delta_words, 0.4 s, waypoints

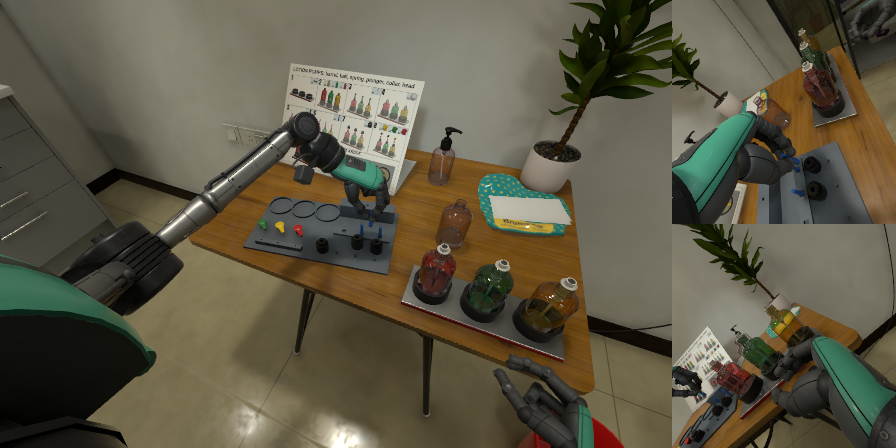R 236 486 159, -51 14 85, 86 0 51, 15, tips 15 32 124, 23 61 125, 6 62 125, -10 40 66, -22 39 60. L 46 431 457, 11 99 -2, -99 12 9, 0, tips 15 -41 124, 24 -54 125, 6 -55 125, -10 -40 64, -22 -39 58. Base. Head 27 39. Camera 1304, -4 71 71, 100 5 0

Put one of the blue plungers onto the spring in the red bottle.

R right 0 open 1t500500500i500500500m500500499r500501500l500500500 L right 82 up 65 near 87 tipnear 2 tipright 9t500499500i500501500m500500499r500500500l501500501 B500500500
